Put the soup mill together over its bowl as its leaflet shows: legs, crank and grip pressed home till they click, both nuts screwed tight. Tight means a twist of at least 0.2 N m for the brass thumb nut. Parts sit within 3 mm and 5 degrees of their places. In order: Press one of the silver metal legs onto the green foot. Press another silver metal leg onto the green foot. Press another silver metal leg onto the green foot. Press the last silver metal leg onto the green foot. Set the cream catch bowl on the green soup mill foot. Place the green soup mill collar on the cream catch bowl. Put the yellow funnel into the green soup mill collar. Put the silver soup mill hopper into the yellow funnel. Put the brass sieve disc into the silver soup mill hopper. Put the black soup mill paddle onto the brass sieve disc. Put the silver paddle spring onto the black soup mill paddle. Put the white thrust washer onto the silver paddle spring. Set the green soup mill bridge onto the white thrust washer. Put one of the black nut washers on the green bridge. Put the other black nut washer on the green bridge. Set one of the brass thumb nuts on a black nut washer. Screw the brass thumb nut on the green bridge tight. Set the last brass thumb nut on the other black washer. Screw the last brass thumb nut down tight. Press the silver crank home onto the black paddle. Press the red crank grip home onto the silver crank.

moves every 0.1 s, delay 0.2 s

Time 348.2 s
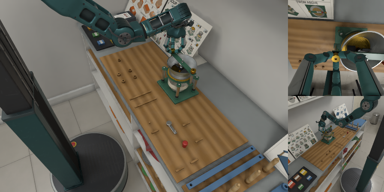C549 R537663467499600500503500400018t500483651i514508651m484509651e477612424

R499499500500531500500
R499499500500543500500
R499499500500545500500
R499499501500541499500
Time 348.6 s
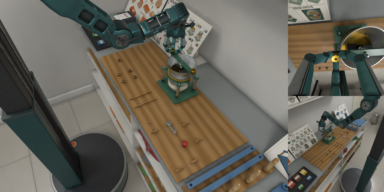C549 R537663467499600500475500403018t500483651i514508651m484509651e472616423

R500499502500535499500i478488486m523485484
R501499502500524499500m522486485
hold
Rm522486485
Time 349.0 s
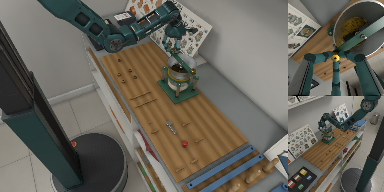C549 R537662466499600500429500430018t500481651i514508651m485508651e467619424

Rm522486485
R500500500500500500500m522486485
Rm522486485
Rm521486485
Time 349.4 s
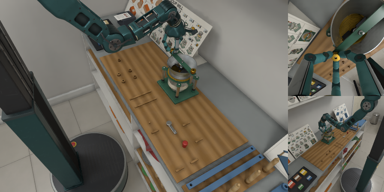C549 R537662467500600500426500433019t500482651i515509651m485508651e467619424

Rm521486485
Rm521486485
Rt500511495i487492493m512492493
Rt500501500i499499500m501499500
Rt500499500i501500500m499500500
Rt500498500i501500500m499501500
Rt500498499i501500499m499501499
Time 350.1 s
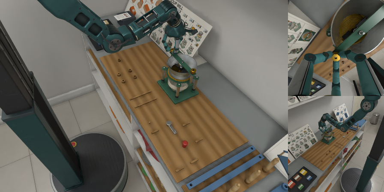C549 R537662467500600500426500433022t500480652i517510652m484509652e467619424

Rt500498499i501501499m499501499
Rt500498500m499501500
Rt500500501
Ri502501500m498501500
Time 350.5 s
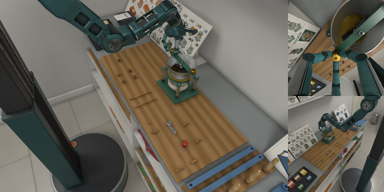C549 R537662467500600500426500433026t500478652i518511651m482510651e467619424

Rt500499501i502501501m498501501
Rt500498500i502501501m497501501
Rt500498500i502501501
hold
R500500500500490500500t500499500
R501500500500467500500
R502500500500447500500
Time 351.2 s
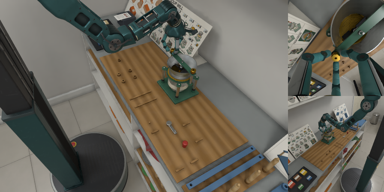C549 R537663467500600500429500429031t500476652i521512652m479512652e467619424

R502499500500439500500
R502499500500438500500
R501499500501439501500
R500499501501444501500
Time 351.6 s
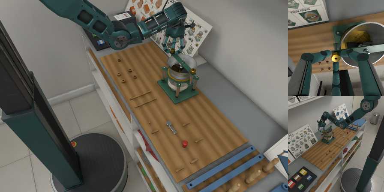C549 R537663467500600499515499401032t500475652i521512652m479512652e477612424

R500499500501455501500
R500499500500463500500
R501499500500467500500
R500499500500477500500
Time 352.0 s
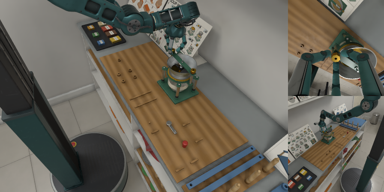C549 R537663467500600500567500426032t500475652i521512652m479512652e488597428

R499499500500490500500
hold
R500500500
hold
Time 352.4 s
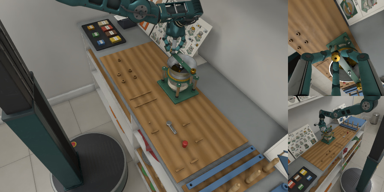C549 R537662467500600500581500441032t500475652i521512652m479512652e492590431

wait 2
Rt500506500i495497500m505497500
Rt500511500i491495500m509495500
Rt500502500i498499500m502499500
Rt500505497i492495495m509495495
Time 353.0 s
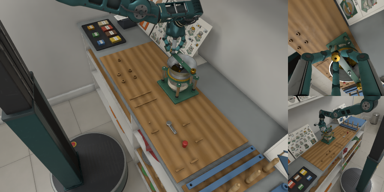C549 R537662467500600500581500441026t500479652i519511652m482511652e492589431

Rt500513492i483490489m518489488
Rt500519490i476486485m525486484
Rt500513494i484491491m517490490
Ri485491492m516491491
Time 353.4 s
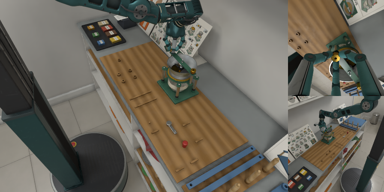C549 R537663467500600500581500441019t500482651i515508651m485509651e492589431

hold
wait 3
R499498501
hold
Ri485490491m516489491
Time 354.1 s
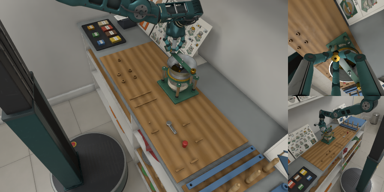C549 R537663467500600500581500441019t500481651i515509651m485509651e492590431

Rt500516492i482489489m519488488
Rt500518491i480487487m522486486
Rt500519490i478487485m523485484
R499499501500510500500i478487485m523485484
R499498501500525500500i479487485m523485484
R499498500500535500500i479487486m523485485
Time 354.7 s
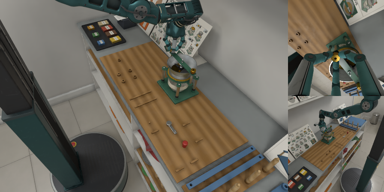C549 R537663467500600500578500437018t500482651i514508651m485509651e491592430

R499498501500540500500i479487486m523485485
R500499501500543500500i477486485m522485485
R501499500501543500500i476485484m522486485
R500500499501535500500t500516491i477486484m524485483
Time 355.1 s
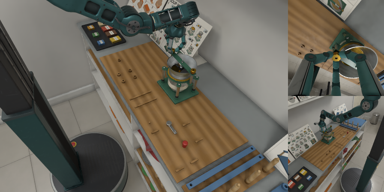C549 R537662467500600499541499409019t500483651i516509651m485509652e482606425

R498500499500520500500t500515492i478486485m525484483
Ri479487486m525484483
Ri479487486m524484483
Rt500518490i479487486m523485484
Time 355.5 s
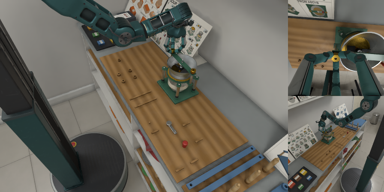C549 R537662467499600500502500400018t500482651i514508651m484509652e477612424

R499500501500509500500i479487486m523485483
R499500501500527500500i479487486m523485483
R499500501500541500500i480487487m523484484
R499500502499546499500t500519490i480487487m523485484
